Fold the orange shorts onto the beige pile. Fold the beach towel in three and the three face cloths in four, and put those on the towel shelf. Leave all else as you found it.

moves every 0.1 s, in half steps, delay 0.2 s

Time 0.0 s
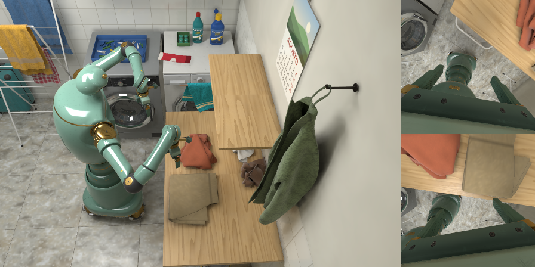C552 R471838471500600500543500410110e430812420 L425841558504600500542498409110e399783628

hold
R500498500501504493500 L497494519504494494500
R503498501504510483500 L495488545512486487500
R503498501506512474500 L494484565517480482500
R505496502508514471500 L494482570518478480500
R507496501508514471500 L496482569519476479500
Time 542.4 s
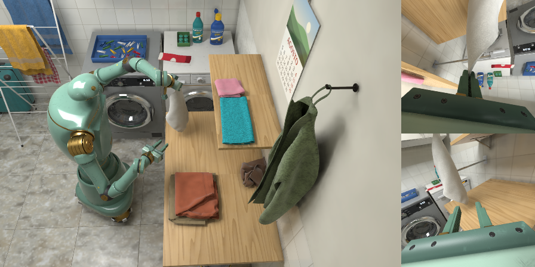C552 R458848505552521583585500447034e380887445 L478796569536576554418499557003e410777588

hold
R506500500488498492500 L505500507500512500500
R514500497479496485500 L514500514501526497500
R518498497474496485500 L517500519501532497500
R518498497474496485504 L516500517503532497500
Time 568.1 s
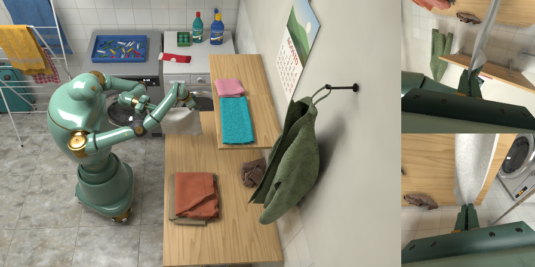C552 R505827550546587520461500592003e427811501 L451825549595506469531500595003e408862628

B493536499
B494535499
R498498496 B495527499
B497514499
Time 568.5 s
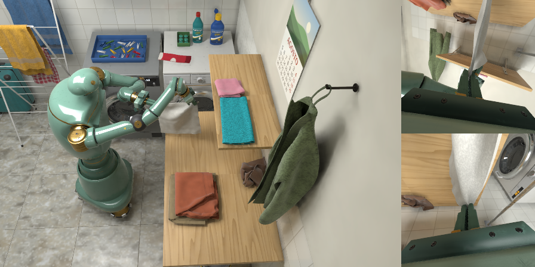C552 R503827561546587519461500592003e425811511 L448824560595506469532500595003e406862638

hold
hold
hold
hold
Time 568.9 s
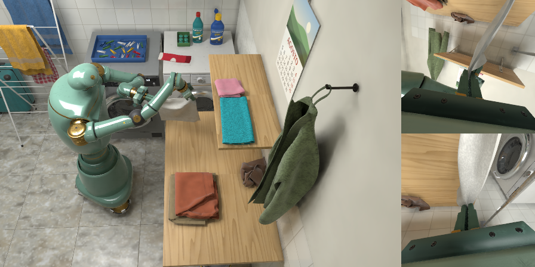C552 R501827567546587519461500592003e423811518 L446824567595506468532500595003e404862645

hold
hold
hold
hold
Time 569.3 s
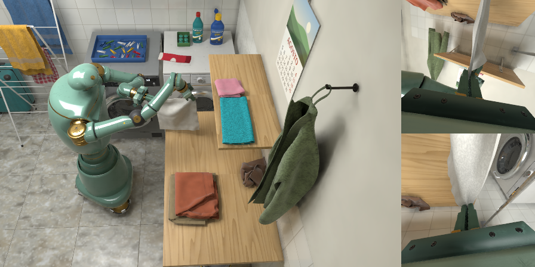C552 R501827568546587519461500592003e423811518 L446824567595506468532500595003e404862645

hold
hold
hold
hold
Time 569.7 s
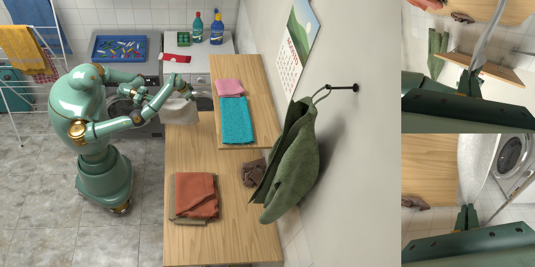C552 R501827567546587519461500592003e423811518 L446824567595506468532500595003e404862645

hold
hold
hold
hold
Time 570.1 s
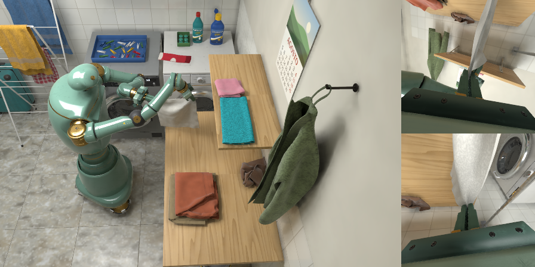C552 R501827567546587519461500592003e423811518 L446824567595506468532500595003e404862645

hold
hold
hold
hold
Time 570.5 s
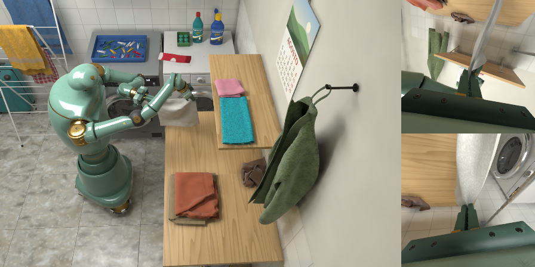C552 R501827567546587519461500592003e423811518 L446824567595506468532500595003e404862645

hold
hold
hold
hold
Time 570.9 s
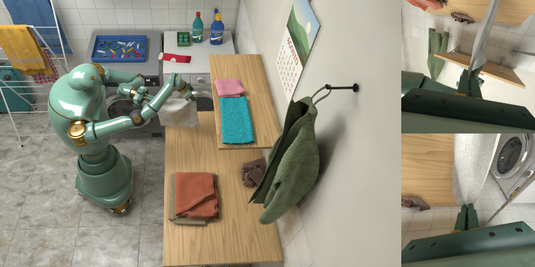C552 R501827567546587519461500592003e423811518 L446824567595506468532500595003e404862645

hold
hold
hold
hold
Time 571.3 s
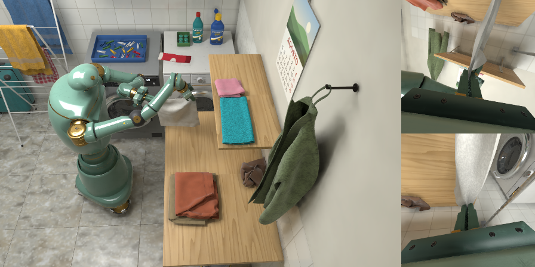C552 R501827567546587519461500592003e423811518 L446824567595506468532500595003e404862645

hold
hold
R502512499498488501500 L500508494500496500500
R504524498499476503500 L499516487500492500500
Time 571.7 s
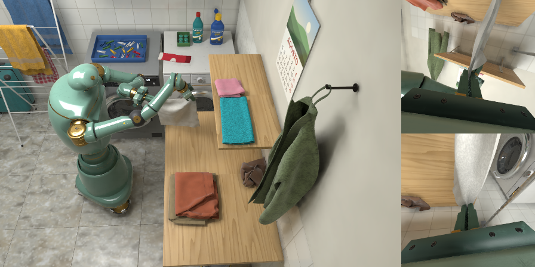C552 R501827567546587519461500592003e423811518 L446824567595506468532500595003e404862645

R506530498500472504500 L499520483498488501500
R504530494499474503500 L499520483498488501500
R505530481498482501500 L499524472
R506532463 L501528461500498500500
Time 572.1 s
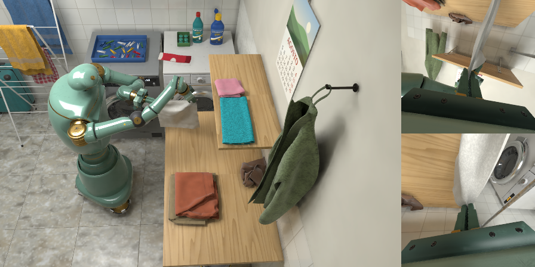C552 R502831567541588524449500586003e423813517 L446827565596506473527500596003e404865640

R507534454 L504530453
R504532453 L505532455
R502532452 L503534454506500500500
R502530452 L500534452510500498500
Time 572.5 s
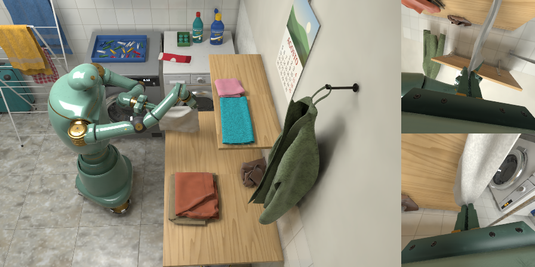C552 R503838561539588527443501582003e425820511 L447833557597506476524500597003e404868633

R503530449 L500532452512500497500
R503530449 L502530452512502497500
R503532449 L503530449511502495500
R502532447 L503532449511500495500
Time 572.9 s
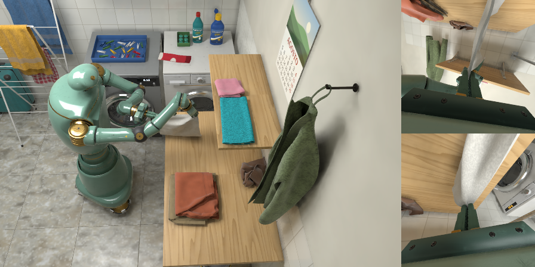C552 R504845551539588527443501582003e426828502 L448840547597507477524494597003e405869625

R501532445 L503532449512500497500
R501532444 L502532447512500497500
R503532445 L501530445512500497500e504490457
R502532443 L499530444510502498500
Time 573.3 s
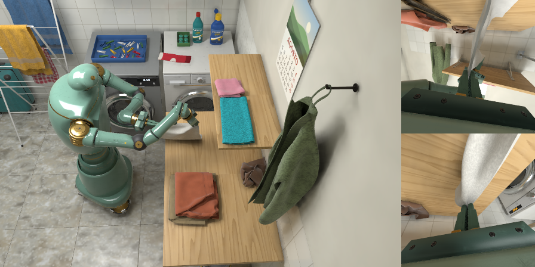C552 R505852539539588527443501582003e425835493 L449847536597506477524485596003e405869617

R501530444 L499532446510502498500
R499530446 L500532448512502497500
R502528447 L501528450510500498500
R502526447 L500526452508500499500
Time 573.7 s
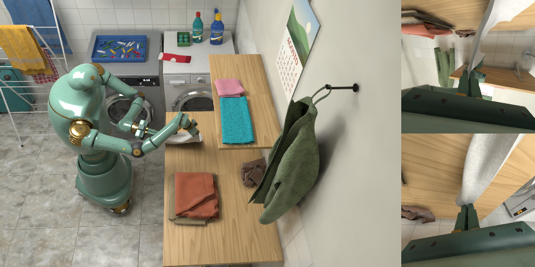C552 R506859527539588527443501582003e423840485 L450854524597506477524477594003e406867608

R500524448 L500526452508502499500
R500526448 L498524453509502496500
R500524448 L498524453507502497500
R499524451 L499524455508500499500
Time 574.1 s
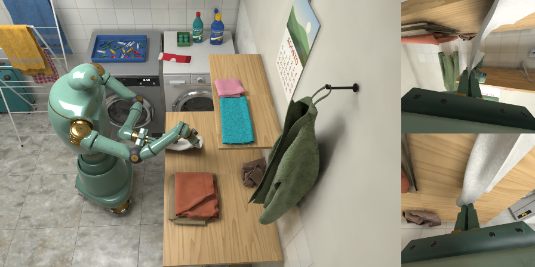C552 R507865516539588527442501582003e421844479 L450860514597506477524471593003e404866598

R499514470 L499514470
R498504490 L498504490
hold
hold
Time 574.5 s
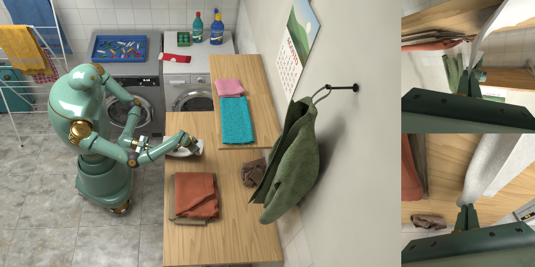C552 R507870506539588527443500582003e419847474 L450865505597506478523466591003e402865590

R500498500
hold
R495498504 L495492498500504500500
R488496507 L490482496498508501500
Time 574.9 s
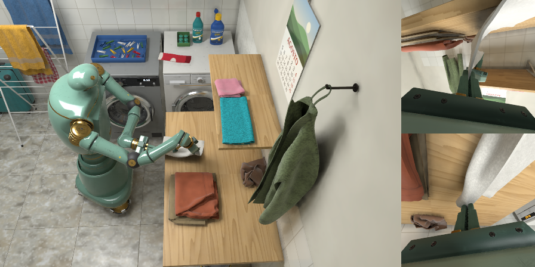C552 R507870506539588527443501582003e419847474 L450865505597506477524466591003e402865590

R482496508 L486474493496510502500
R482496509 L484472493494510500500
R483498511 L484472493494510500500
R482498509 L486470493494512502500
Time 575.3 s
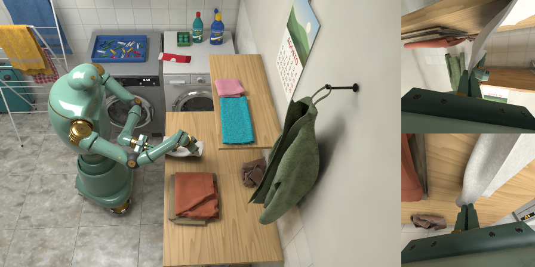C552 R505869507539588527443501582003e418848473 L449862504596506473528468590003e403864591

R485498506 L489476494496510502500e514486507
R493498503 L492488497e508490503
hold
hold
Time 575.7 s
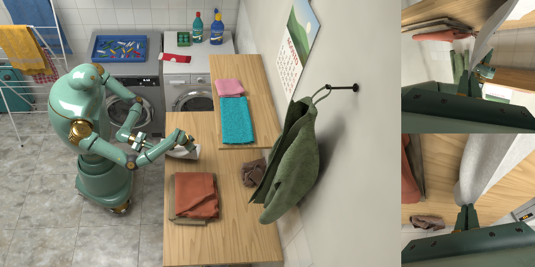C552 R502869509539588527443501582003e417850471 L446856502594506465535472589003e405862593

hold
hold
hold
R501498502
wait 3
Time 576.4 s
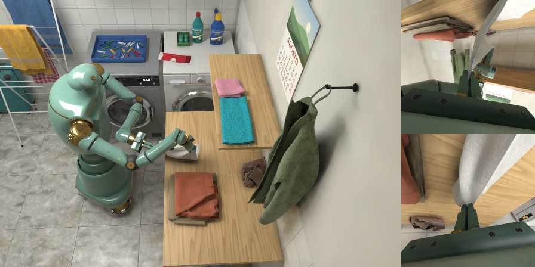C552 R502869509539588527443501582003e417849471 L446856502594506465535472589003e405861593

R503502501 L498510512487498505500
R505506502 L497522523476496510500
R507510501 L496530528471496510500
R506510500 L496530528470496510500
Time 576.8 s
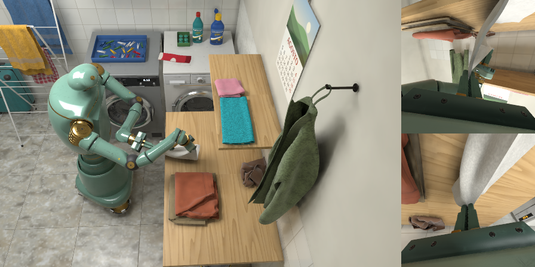C552 R502870509539588527443500582003e417849472 L446858504594506466535478591003e405863594

R506508500 L496530528470494512500
R505508502 L498528527470494512500
R505508507 L500524526470494510500
R505510513 L499518524471494510500
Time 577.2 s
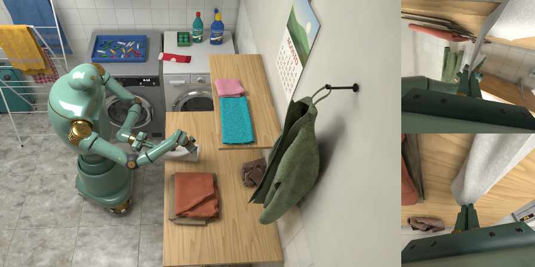C552 R504872509539588527442500582003e417850473 L446865510595507468532501595003e401870598

R504510516 L500514526471494510500
R502508516 L502512527470494510500
R502508514 L502514527470494510500
R503510514 L502514527471494508500e488518518
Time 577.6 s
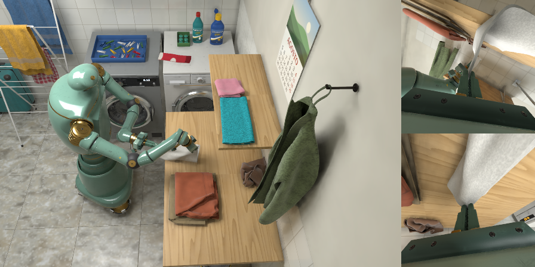C552 R504874512539588527442500582003e418850474 L447869516595507471527523593003e397876602

R503510514 L500514526471494508500e487516516
R502510514 L500516526471494510500
R502512514 L501514523470496510500
R502516514 L501516523469496508500
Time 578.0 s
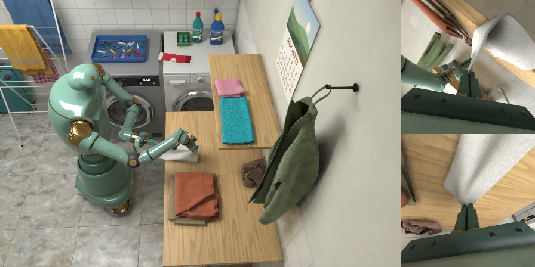C552 R505877515539588527442500582003e418851476 L448873522596507474521545587003e394879606

R502518516 L503518523470496506500
R503518518 L502520521471494508500
R502516516 L503520523471494508500
R502516516 L501518523471496508500
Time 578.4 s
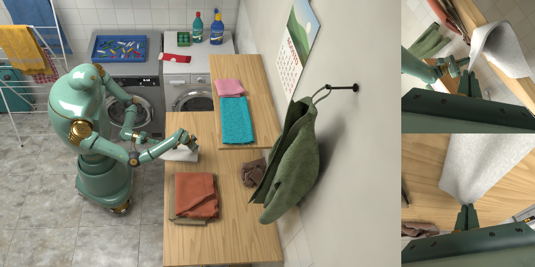C552 R506880518539588527443500582003e418852478 L448877527597507475515564576003e390883610

R502516516 L501518523469496508500
R502516516 L502518521469496508500
R502518516 L502518521471496508500
R502520516 L502518521472496505500e486510512
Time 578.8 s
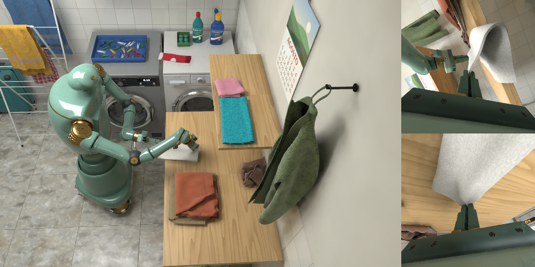C552 R506884522539588527443500582003e418853481 L449882532597507477509579560003e386887613

R502518516 L502518521472494505500e487510512
R501518517 L502516521472496505500
R501518517 L502516521473496507500
R502518516 L499518520474496506500
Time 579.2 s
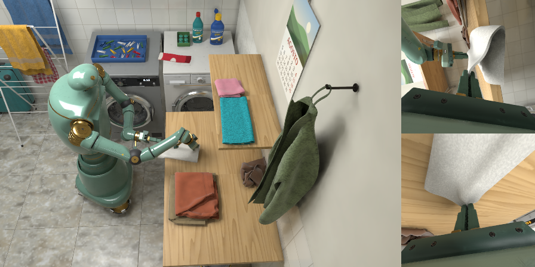C552 R507888525539588527443500582003e418854484 L450886536597506479503591542003e383889615

R503516512 L500514515478496505500
R502512510 L500512511482498503500
R501512508 L499508509486500502500
R501510508 L497508510488500503500
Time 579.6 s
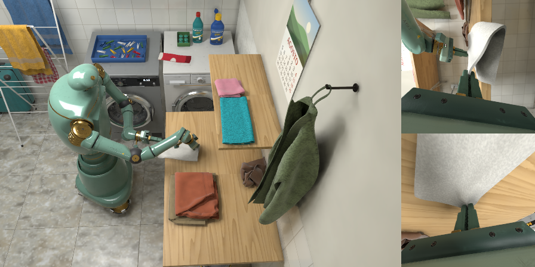C552 R507892528539588527443500582003e418855486 L450890540598506480499597526003e379891617

R500506506 L499504507492500501500
hold
hold
hold
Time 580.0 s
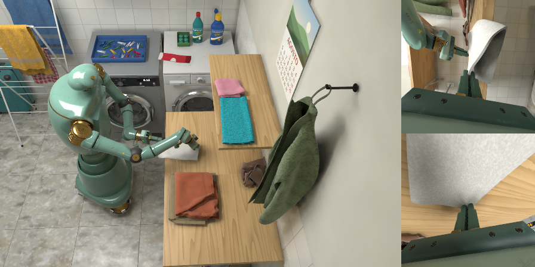C552 R507894530539588527443500582003e418856487 L450892541598506480498598519003e378892619

R500500500 L498500505496500502500
L499502509
R499502503 L500502511496500502500
R499502503500500500517 L502500510494500500514
R499498503 L500500506496500500509
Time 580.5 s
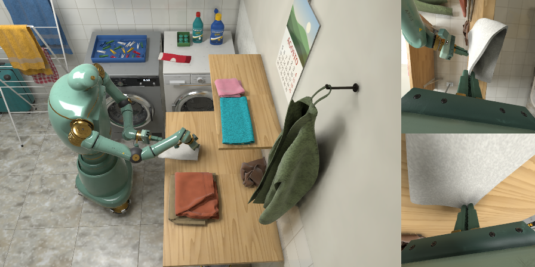C552 R507894530539588527443500582003e418856487 L450892542598506480498598517003e378892620

R500492500500500500511 L498500505498500501507
R497480499 L497500514
R495468498500500500507 L499500524
R493462499 L500500530
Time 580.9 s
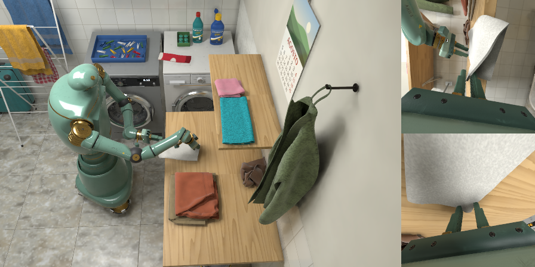C552 R507894530539588527443500582027e418856487 L450893544598506479497599515013e377892622

R491462495500500500506 L496500532500498500513e500496530
R483462485508512499500 L482500525499498503500
R472462475517524499505 L466502518495500504512
R466464469522528500500 L460504512494500507500
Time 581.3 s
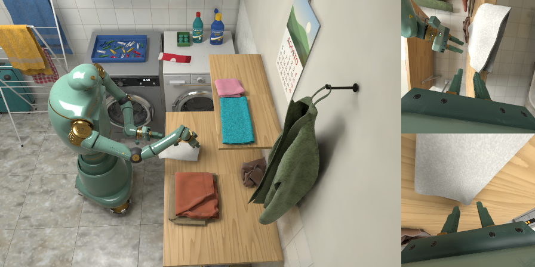C552 R506887529539588527443501582040e419854486 L450893549598506480497599515026e377892627

R466464469522528500505 L460502512496498506512
R466466469522530500500 L460502514496498506500
R467468472520528501500 L462502513496500506500
R478480483511518500500 L477502507
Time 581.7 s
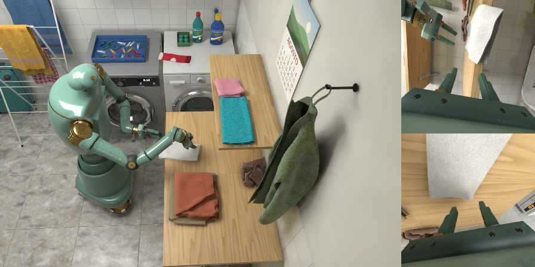C552 R500879523545584531459489591050e414859476 L442894553597510480492599512050e371894630

R491494495504506500500 L492500501499500503500
R500500500
hold
R496498500502502499503 L500498500499500498503
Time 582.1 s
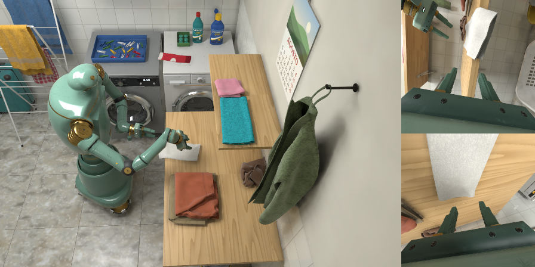C552 R495875519550581532472481594050e410861470 L437894554597513479489599510050e367895632

R480498498509510501500 L498502496498500501500
R465500495517518499503 L494506492497500503504
R458500491522522500500e460536475 L493506488
R456500492523524499500 L493506488499502503503
